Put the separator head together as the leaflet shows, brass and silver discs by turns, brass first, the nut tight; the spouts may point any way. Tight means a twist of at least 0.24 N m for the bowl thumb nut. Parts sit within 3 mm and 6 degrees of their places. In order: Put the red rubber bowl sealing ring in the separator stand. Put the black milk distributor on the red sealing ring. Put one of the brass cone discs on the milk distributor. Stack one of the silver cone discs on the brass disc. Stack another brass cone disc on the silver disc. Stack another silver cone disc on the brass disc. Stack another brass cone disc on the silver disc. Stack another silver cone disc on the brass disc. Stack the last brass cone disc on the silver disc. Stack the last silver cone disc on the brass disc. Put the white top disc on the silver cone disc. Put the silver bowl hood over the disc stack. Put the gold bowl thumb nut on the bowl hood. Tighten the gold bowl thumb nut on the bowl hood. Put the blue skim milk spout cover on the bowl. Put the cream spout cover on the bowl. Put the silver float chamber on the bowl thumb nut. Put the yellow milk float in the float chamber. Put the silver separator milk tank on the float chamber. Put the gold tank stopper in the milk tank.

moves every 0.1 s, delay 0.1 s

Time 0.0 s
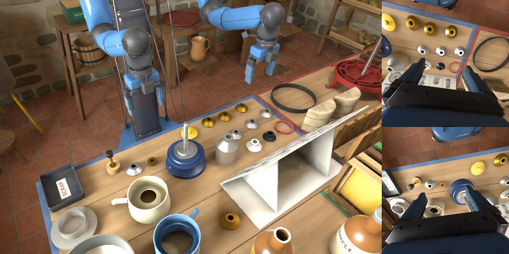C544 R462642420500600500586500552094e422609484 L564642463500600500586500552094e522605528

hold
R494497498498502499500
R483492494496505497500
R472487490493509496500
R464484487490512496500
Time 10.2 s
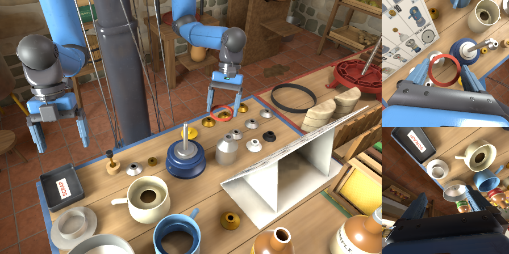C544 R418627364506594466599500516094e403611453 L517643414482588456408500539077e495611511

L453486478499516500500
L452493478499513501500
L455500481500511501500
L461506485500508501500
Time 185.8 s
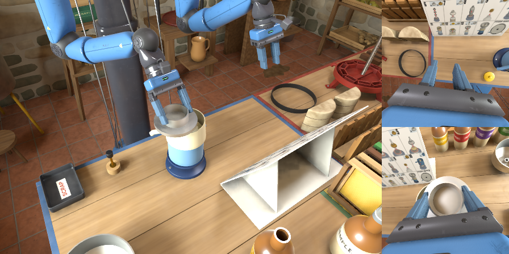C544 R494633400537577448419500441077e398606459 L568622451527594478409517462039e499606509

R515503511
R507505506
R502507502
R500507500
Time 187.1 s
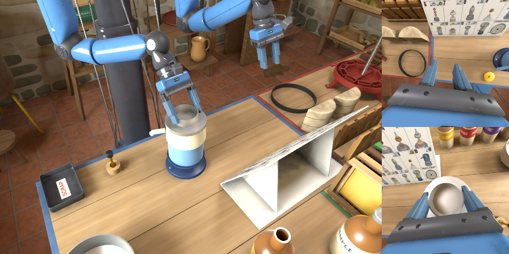C544 R496637402537576447419499441085e400606458 L568622451527594478409517462039e499606509

hold
hold
hold
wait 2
R500486500
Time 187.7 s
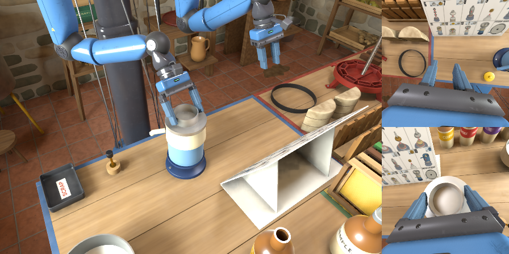C544 R496637402537577448419499441088e400606458 L568622451527594478409517462039e499606509

R499474501501500500500
R498475507503500500500
R495483514506501501500
R491495527510502502500
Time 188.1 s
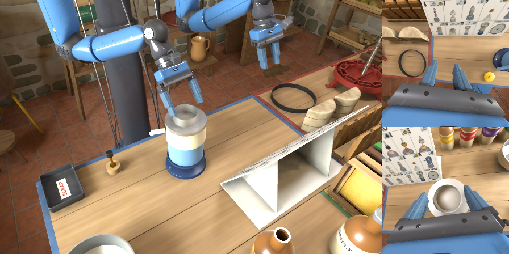C544 R495628405537579451419502442088e401606458 L568622451527594478409517462039e499606509

R487507539514502504460
R486517546516500505460
R488524549515497505460
R493533545512492505500
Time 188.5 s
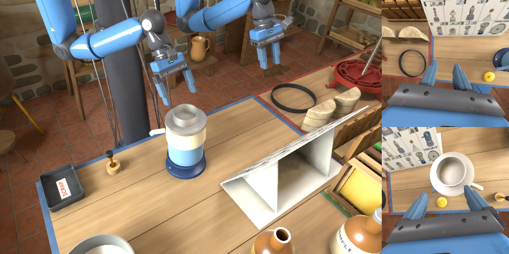C544 R489634424531590469418509443080e397606459 L568622451527594478409517462039e499606509

R499540538509488505460
R505543528505484503468
R509543518500482501500
R511541511497482499500
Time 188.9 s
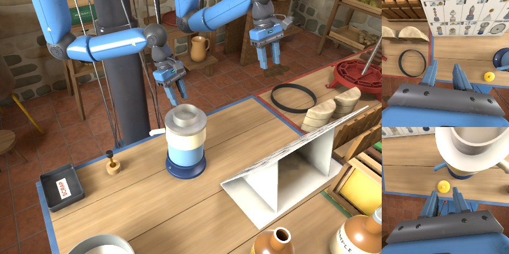C544 R492655438532593483435509424033e394606459 L568622451527594478409517462039e499606509

R512539506496482499500
R512538504495482499500
R512536504494482498500
R511534504494484498500
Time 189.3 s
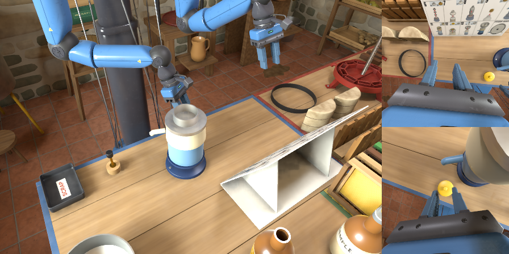C544 R496669440537592485455504411033e396606459 L568622451527594478409517462039e499606509

R509532503495488498500
R506524501497493498500
R502514500499496499500
R500506500
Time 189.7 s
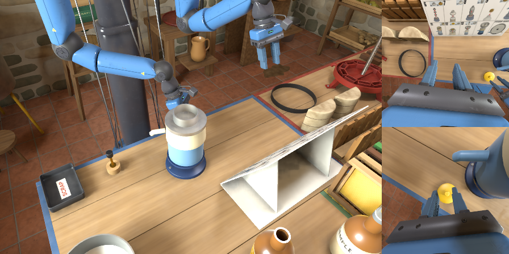C544 R499680440541590486467500406033e399606458 L568622451527594478409517462039e499606509

hold
hold
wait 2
R501511499
R501521499
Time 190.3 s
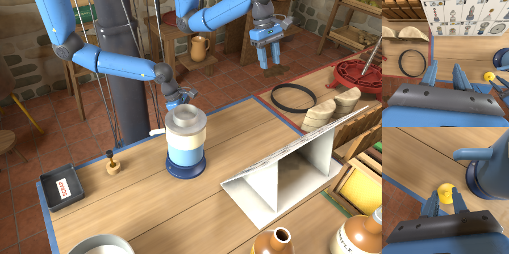C544 R499681440541590486467500406033e399606458 L568622451527594478409517462039e499606509

R500521500
R500515500500500500467
R500509500
hold
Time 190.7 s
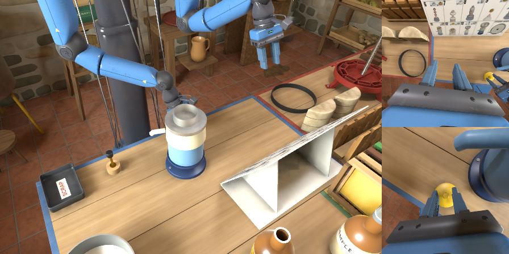C544 R499689440541590486467500406033e402606458 L568622451527594478409517462039e499606509

R499501500
hold
hold
hold
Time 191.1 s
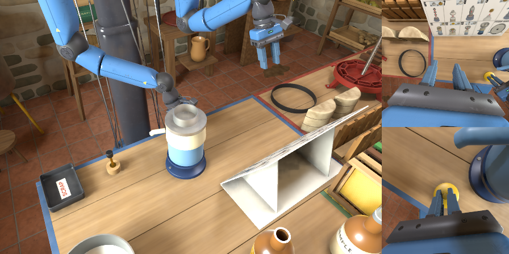C544 R499690440541590486467500406014e402606458 L568622451527594478409517462039e499606509

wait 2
R500487500
R500472500
R502459498500502500500
R503451496499503499500
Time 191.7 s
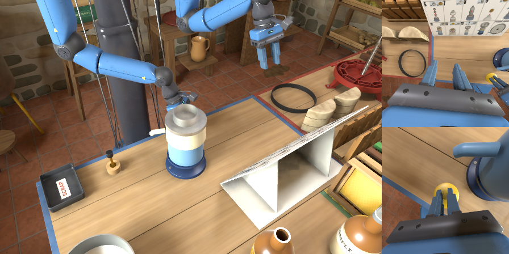C544 R500679440541590486466500406014e399606458 L568622451527594478409517462039e499606509

R503448494499504499500
R503447492500505499500
R503447490500507500500
R502448489500508500500
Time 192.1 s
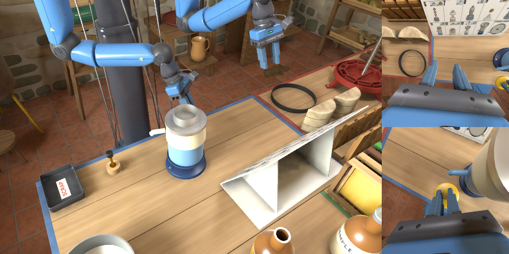C544 R501655436541589482459500409014e397606458 L568622451527594478409517462039e499606509

R500448486500509500500
R498449483500511501500
R495454480500513501500
R493460477500514501500
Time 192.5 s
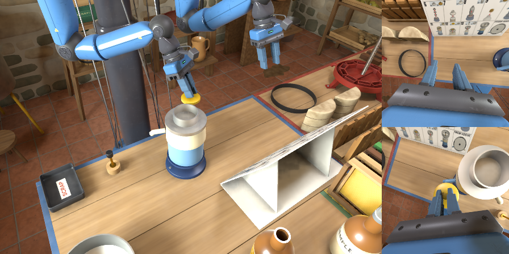C544 R499631428537590475443500418014e403606458 L568622451527594478409517462039e499606509

R492471467500514501500
R492483459500514501500
R494493458500512501500
R495500462500509500500
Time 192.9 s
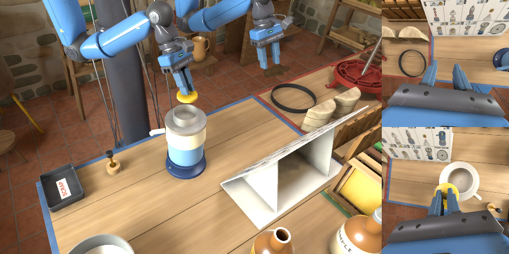C544 R496625413531590470429500429014e410606455 L568622451527594478409517462039e499606509

R497502472500506500500
R498501482499504500500
R499500491
R499500497500501500500
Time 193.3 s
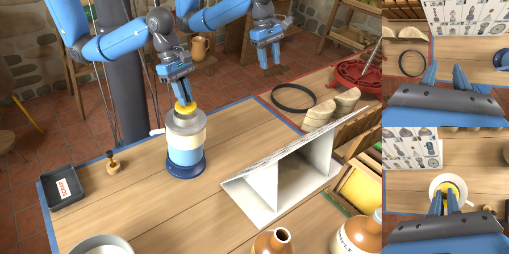C544 R495626404529590467425500434014e412605453 L568622451527594478409517462039e499606509

hold
hold
hold
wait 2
R500504499
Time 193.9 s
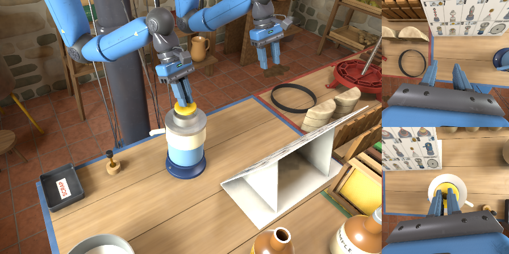C544 R495626404528590468425500434014e412605453 L568622451527594478409517462039e499606509

R500508499
R500509500
R500509500
R500512500
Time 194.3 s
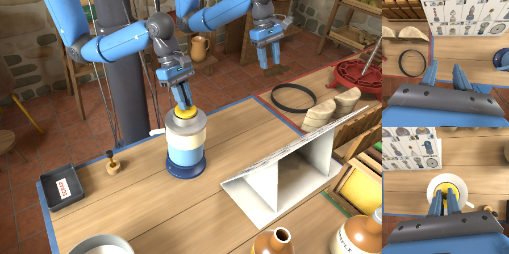C544 R495630404528590468425500434014e411605454 L568622451527594478409517462039e499606509

R500514500
R499513500
R499509500
R500505500
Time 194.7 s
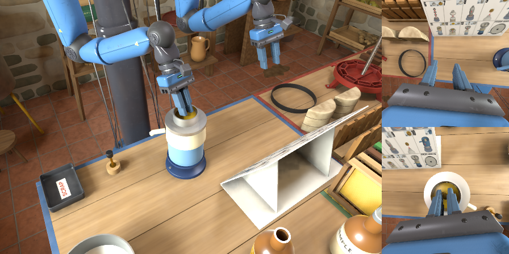C544 R495635404528590468425500434014e409606454 L568622451527594478409517462039e499606509

R500502500
hold
R500500500
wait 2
R500500501500500500514
R500500501500500500511
R500500500
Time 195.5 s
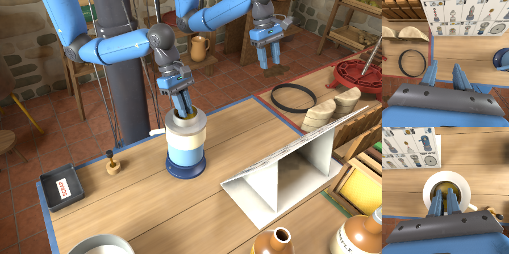C544 R495636404529590467425500434014e409606455 L568622451527594478409517462039e499606509

hold
hold
hold
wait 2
R500487500
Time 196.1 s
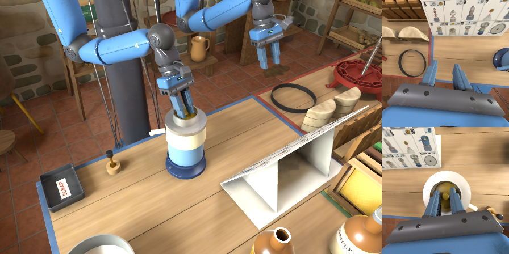C544 R495636404528590467425500434025e409606455 L568622451527594478409517462039e499606509

R500475500
R498473498500501500500
R494478493500503501500
R486491483500507501500
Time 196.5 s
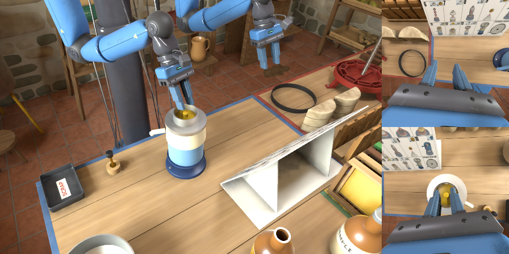C544 R494625402528590467423500436025e412605453 L568622451527594478409517462039e499606509

R478505474500510500500
R471513468499512500500
R468516463499514500500
R466517462499515500500
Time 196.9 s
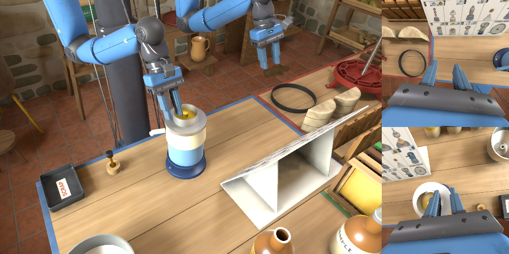C544 R481630386520590461412500453025e409606453 L568622451527594478409517462039e499606509

R466517462498515500500
R467516462497515500500
R467516461497515500500
R467516461497515499500
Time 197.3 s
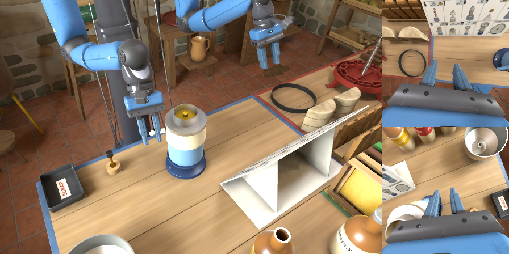C544 R466638369511589455403499475025e407606452 L568622451527594478409517462039e499606509

R467516461497515499500
R467516462496515499500
R467516462496515499500
R467516462495515498500
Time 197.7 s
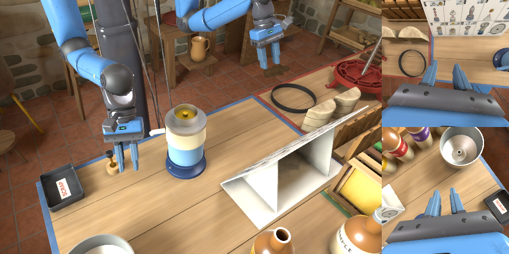C544 R453645354503587450400500495025e408605449 L568622451527594478409517462039e499606509

R467515461495514498500
R467516461495514498500
R467515461494514498500
R467515462494514498500
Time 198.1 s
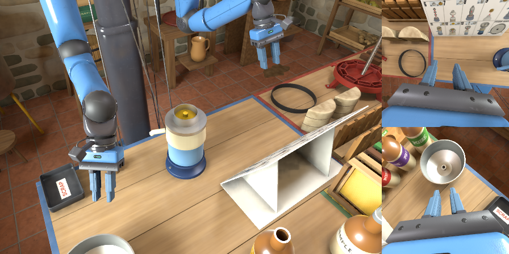C544 R439652336495583444401504516025e409604442 L568622451527594478409517462039e499606509

R467515462494514497500
R468516461494513497500
R469515462493513497500
R473515468494511497500
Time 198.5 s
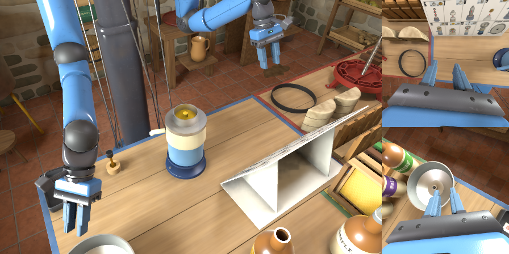C544 R424659319486578439407511535025e410601431 L568622451527594478409517462039e499606509

R479515476495508498500
R488512486497505499500
R496509494
R500505498
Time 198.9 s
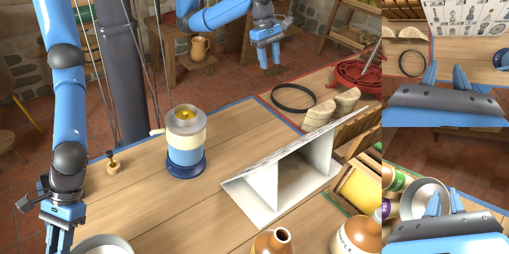C544 R418665312483576437411515542025e410599424 L568622451527594478409517462039e499606509

R500501500499500500500
hold
hold
hold
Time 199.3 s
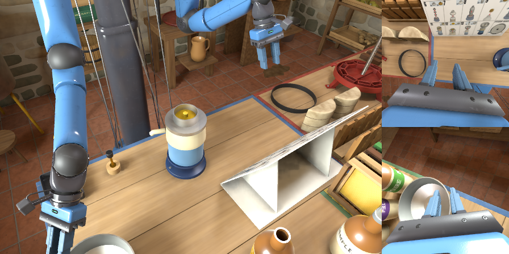C544 R418665312483575437411515542025e410599424 L568622451527594478409517462039e499606509

R500510499
R500519500
R500522500
R501522500
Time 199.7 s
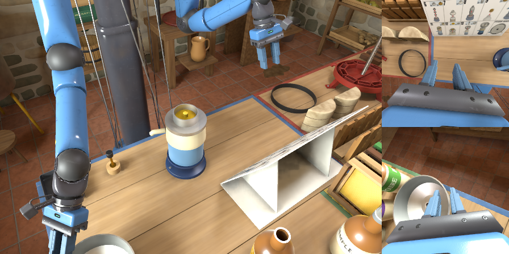C544 R418672312483575437411515542025e411598421 L568622451527594478409517462039e499606509

R501516500
R500510501500500500475
R500505501
R500502500
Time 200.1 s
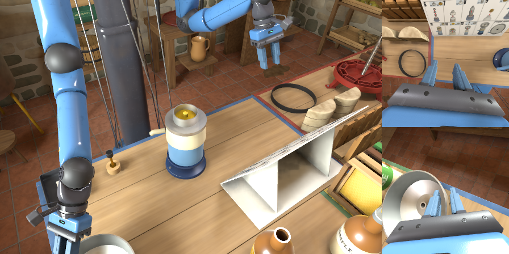C544 R418678312483575437411515542009e411596418 L568622451527594478409517462039e499606509

R500501500
hold
hold
hold
hold
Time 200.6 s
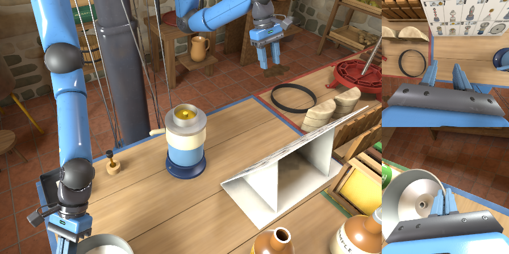C544 R418678312482576437411515542007e412596417 L568622451527594478409517462039e499606509

R500487500
R501473502
R506464510500498499500
R512460520500496499500
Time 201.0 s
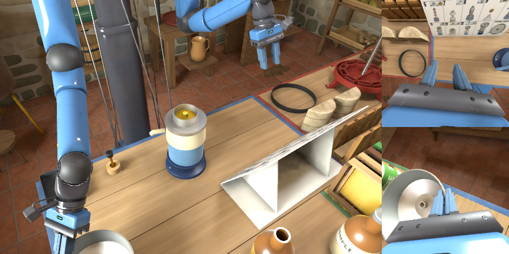C544 R419669314484576437410515541007e410599424 L568622451527594478409517462039e499606509

R517461528499495499500
R520464532499495500500
R522466533499494500500
R522467533499494500500
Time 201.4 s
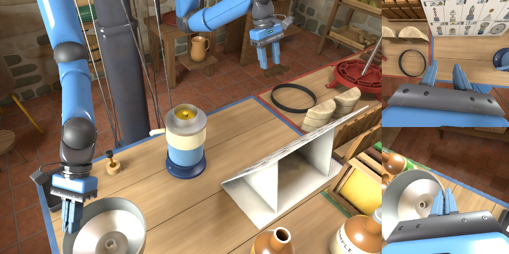C544 R428652327489576435407515533007e408604441 L568622451527594478409517462039e499606509

R521467533500494499500
R521467533500494499500
R521466533500494500500
R521466533500494500500
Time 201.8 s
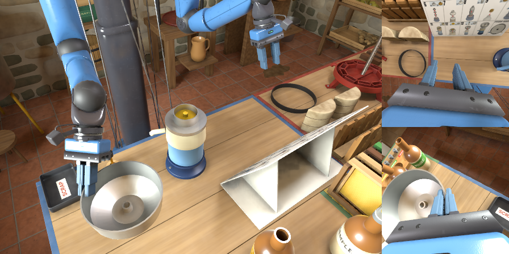C544 R438635344496576435404514523007e405606451 L568622451527594478409517462039e499606509

R522466534499494499500
R522467534499494499500
R521467533500494499500
R522467533500494499500
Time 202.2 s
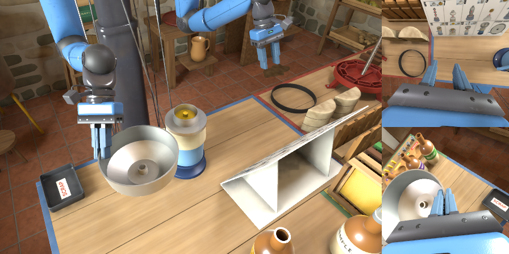C544 R447621360503576435402515513007e402606457 L568622451527594478409517462039e499606509

R523470535500494499500
R524475538500495499500
R526483541500495500500
R527492543500496500500
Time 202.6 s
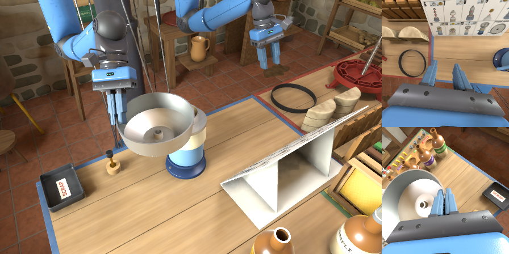C544 R457612375507576435401514505007e400606459 L568622451527594478409517462039e499606509

R527498544500496499500
R527501543500496499500
R523502537
R519502530501498499500
